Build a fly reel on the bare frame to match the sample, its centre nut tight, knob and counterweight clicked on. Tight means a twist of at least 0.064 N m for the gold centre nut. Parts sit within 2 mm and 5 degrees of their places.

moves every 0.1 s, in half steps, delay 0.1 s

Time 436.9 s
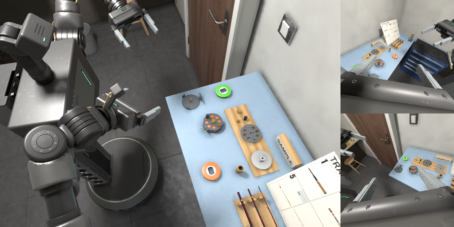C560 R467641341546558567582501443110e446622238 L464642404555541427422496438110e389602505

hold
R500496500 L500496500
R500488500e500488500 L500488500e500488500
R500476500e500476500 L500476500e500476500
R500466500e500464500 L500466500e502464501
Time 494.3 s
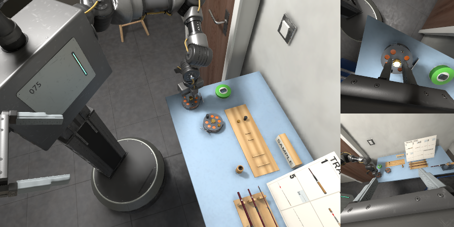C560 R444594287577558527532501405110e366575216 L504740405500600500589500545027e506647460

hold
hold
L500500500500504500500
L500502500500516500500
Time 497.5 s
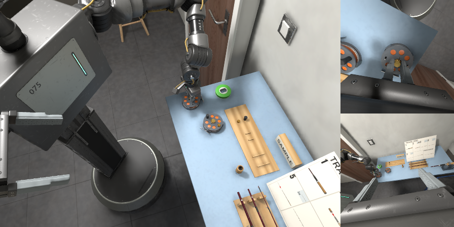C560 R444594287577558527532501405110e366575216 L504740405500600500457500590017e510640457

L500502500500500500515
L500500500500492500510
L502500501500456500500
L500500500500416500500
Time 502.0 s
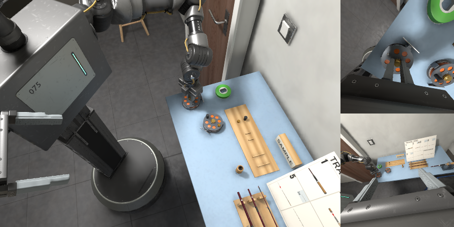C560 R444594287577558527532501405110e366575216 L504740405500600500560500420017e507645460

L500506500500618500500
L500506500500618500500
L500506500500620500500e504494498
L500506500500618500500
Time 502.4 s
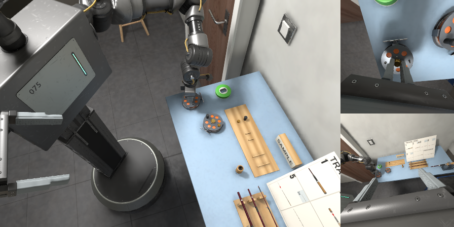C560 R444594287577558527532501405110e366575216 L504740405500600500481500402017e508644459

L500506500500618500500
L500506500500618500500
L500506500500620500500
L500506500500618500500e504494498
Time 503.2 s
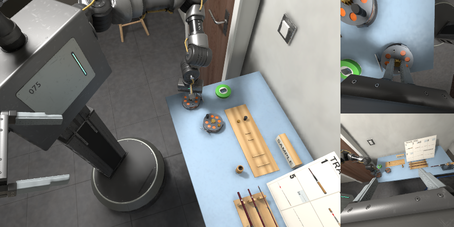C560 R444594287577558527532501405110e366575216 L504740405500600500404500529017e509642458

L500506500500618500500
L500506500500610500500
L500506500500572500500
hold
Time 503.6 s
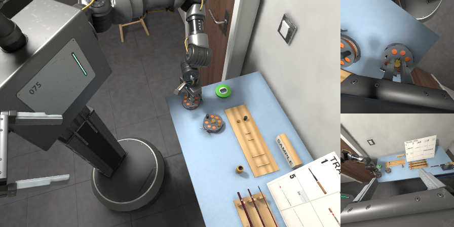C560 R444594287577558527532501405110e366575216 L504740405500600500453500588017e510640458

hold
hold
L500504500500500500515
L500502500500494500510
L500502500500458500500
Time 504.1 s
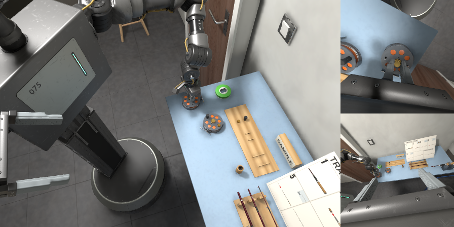C560 R444594287577558527532501405110e366575216 L504740405500600500457500590017e510640458

L500500500500418500500
L500498500500394500500
L500498500500390500500e499500502
L500500500500390500500
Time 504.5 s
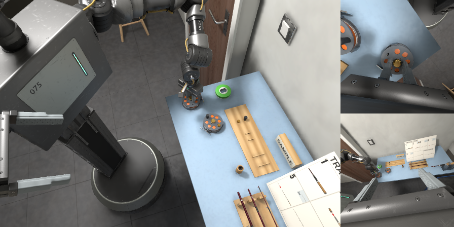C560 R444594287577558527532501405110e366575216 L504741405500600500420500560027e510642458

L500500500500390500500
L500500500500392500500
L500500500500392500500
L500500500500392500500e500502500
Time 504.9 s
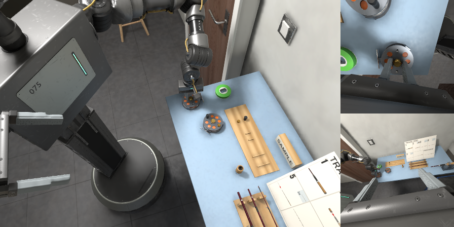C560 R444594287577558527532501405110e366575216 L504740405500600500401500486027e509642458

L499500502500390500500
L500500500500390500500
L500500500500390500500
L500500500500390500500
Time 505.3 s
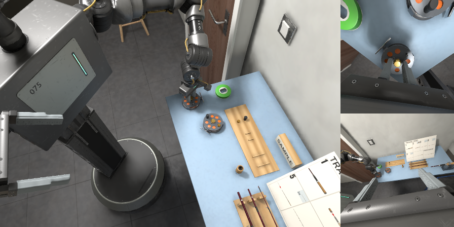C560 R444594287577558527532501405110e366575216 L504740405500600500440500420027e509643459

L500500500500392500500
L499500502500390500500e500498500
L500500500500390500500
L501500498500390500500
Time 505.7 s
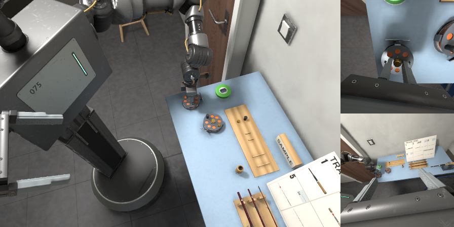C560 R444594287577558527532501405110e366575216 L504741405500600500514500401027e508644460

L498502499502392501500
L500500500500390500500
L499500502500392500500
L499500502500392500500
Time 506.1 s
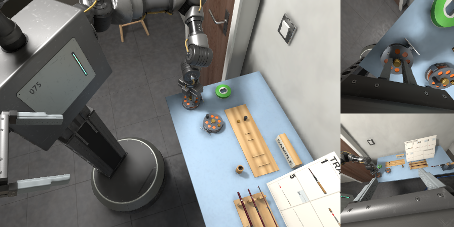C560 R444594287577558527532501405110e366575216 L504741405500600500580500440027e507645460

L500500500500392500500e500500500
L500500500500392500500
L501500498500398500500
L500500500500434500500
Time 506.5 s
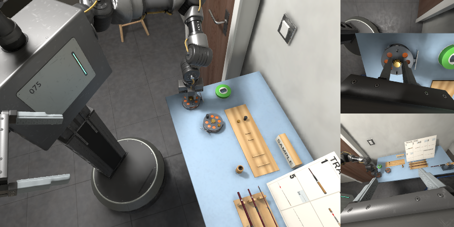C560 R444594287577558527532501405110e366575216 L504741405500600500599500514027e507646460

L499500502500474500500
L500498500
hold
L500500500500502500473
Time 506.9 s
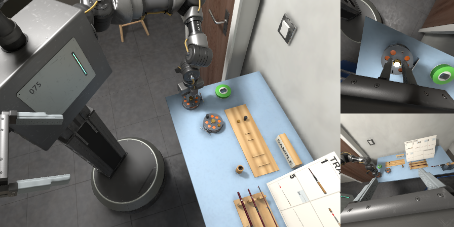C560 R444594287577558527532501405110e366575216 L504741405500600500591500542027e507646460

L500500500
hold
hold
hold
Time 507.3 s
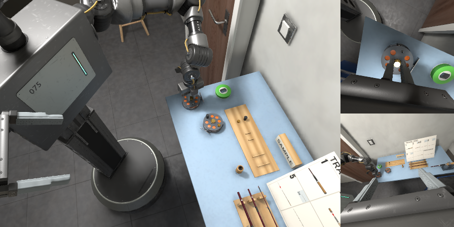C560 R444594287577558527532501405110e366575216 L504740405500600500591500542017e507646460

hold
hold
L500502500500510500500
L500506500500528500500
L500506500500564500500
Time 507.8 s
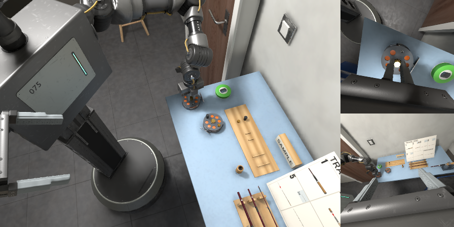C560 R444594287577558527532501405110e366575216 L504740405500600500593500537017e507646460

L500506500500596500500
L500506500500614500500e505494496
L500506500500618500500
L500506500500618500500
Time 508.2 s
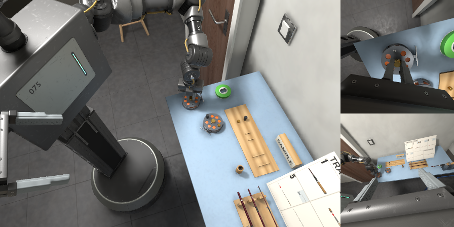C560 R444594287577558527532501405110e366575216 L504741405500600500596500471017e507646460

L498506499500616500500
L498506499500618500500
L498506499500620500500
L497506500500620500500e504494495
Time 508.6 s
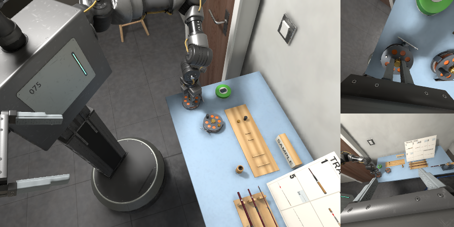C560 R444594287577558527532501405110e366575216 L504741405500600500542500409017e508645460

L497506500500616500500
L499506502500618500500
L499506502500618500500
L499506502500620500500
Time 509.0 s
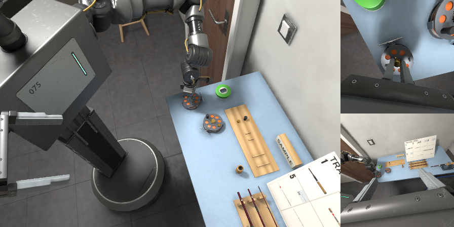C560 R444594287577558527532501405110e366575216 L504741405500600500462500408017e508644459

L499506502502620501500e507494490
L499506502502616501500
L499506502500618500500
L499506502500618500500
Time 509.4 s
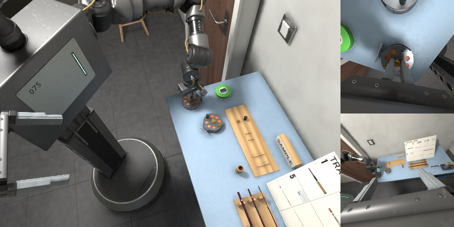C560 R444594287577558527532501405110e366575216 L504741404500600500406500467017e509642458

L499506502500618500500
L499506502500618500500e506492492
L499506502500618500500
L499506502502616501500
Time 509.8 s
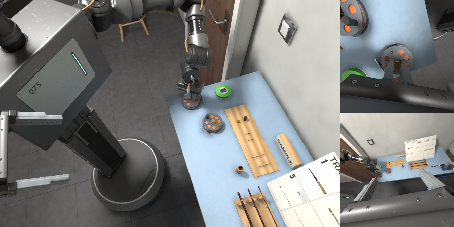C560 R444594287577558527532501405110e366575216 L504741404500600499412500548017e510641458

L499506502502612501500
L499506502500572500500
L500506500500530500500
hold
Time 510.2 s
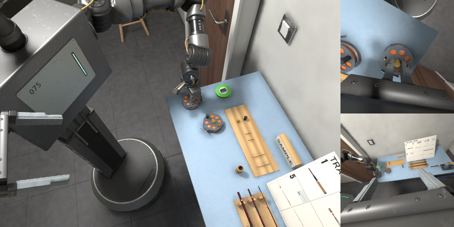C560 R444594287577558527532501405110e366575216 L504741405500600500456500590017e510640457

hold
L500504500500500500514
L502500501500494500510
L502500501500458500500
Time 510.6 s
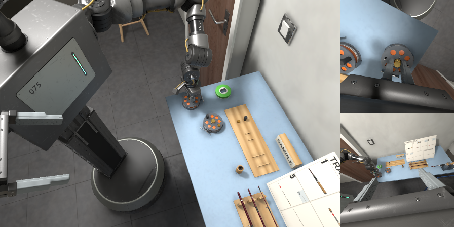C560 R444594287577558527532501405110e366575216 L504741405500600500457500590027e510640457

L500498500500418500500
L497500500500398500500
L497500500500394500500
L500500500500392500500e500500500
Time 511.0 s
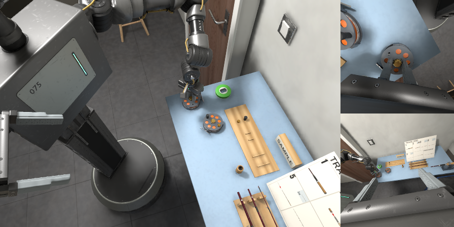C560 R444594287577558527532501405110e366575216 L504741405500600500415500553027e510641458

L500500500500392500500
L500500500500394500500
L500500500500394500500
L500500500500394500500
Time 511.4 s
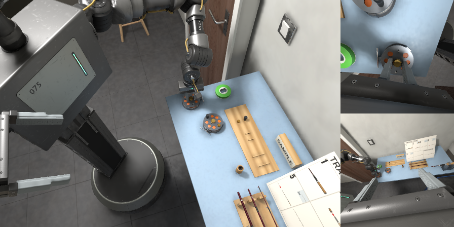C560 R444594287577558527532501405110e366575216 L504741405500600500402500479027e509642458

L500500500500394500500
L500500500500392500500
L500500500500392500500e500500500
L500500500500392500500
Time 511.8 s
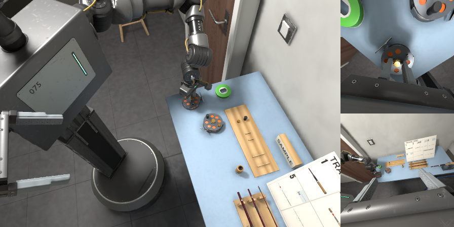C560 R444594287577558527532501405110e366575216 L504741405500600500444499417027e508643459

L500500500500392500500
L499500502502394501500
L500500500502394501500
L500500500500394500500
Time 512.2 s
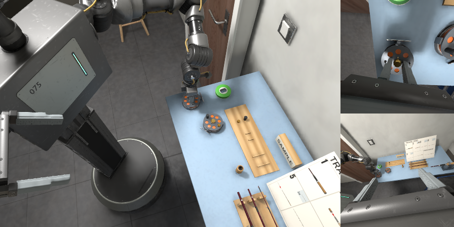C560 R444594287577558527532501405110e366575216 L504741405499600500518500402027e508644459

L500500500500392500500e498502503
L499500502500394500500
L500500500500394500500
L500500500500392500500
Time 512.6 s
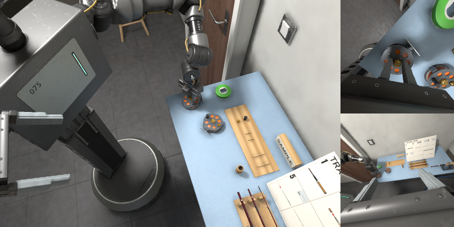C560 R444594287577558527532501405110e366575216 L504741405500600500581500442027e507645460

L500500500500400500500
L500500500502436501500
L500500500502474501500
hold
